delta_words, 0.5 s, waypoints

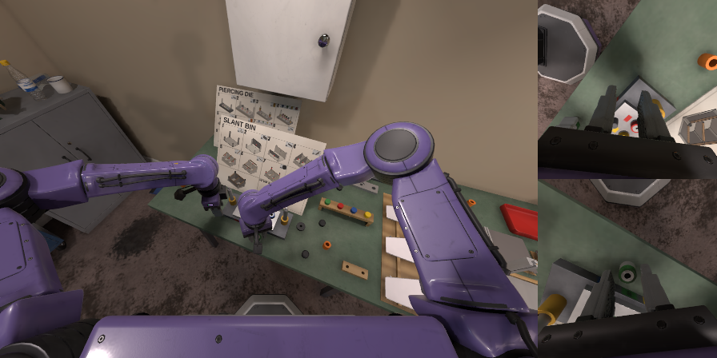R -41 637 240, 0 100 -1, -95 0 -31, 37. L -181 580 319, 0 100 0, -13 0 99, 31. Base. Head 0 52. Camera 671, 0 79 62, 100 0 0

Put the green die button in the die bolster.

R left 1 down 8 tipaway 0 close 37 B500500500
